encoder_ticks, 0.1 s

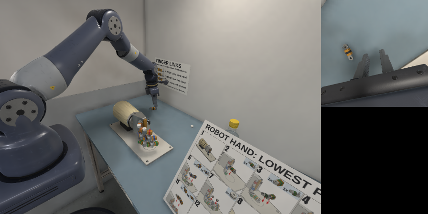R joints -17 65 56 -6 53 47, 655 166 97, 13 -5 -99, -44 -90 -1, 26. Torso joints 577. Base. Camera 121 -472 500, 60 66 -46, 75 -66 3
1851,2785,2682,1978,2652,2581,26,577,0,0,2048

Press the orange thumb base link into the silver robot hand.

1811,2879,2533,1967,2698,2564,26,577,0,0,2048
